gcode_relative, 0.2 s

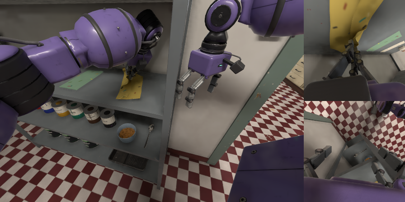R 436 -361 971, 0 0 -100, 0 100 0, 128. L 726 -196 993, 60 14 -78, -7 99 13, 0. Camera 214 -42 1229, 68 -38 -62, -48 -87 0

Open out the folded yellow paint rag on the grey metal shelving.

T2 G91 G1 X0.9 Y-11.7 Z-6.6 A-4.8 B0.8 C2.5 S0.0
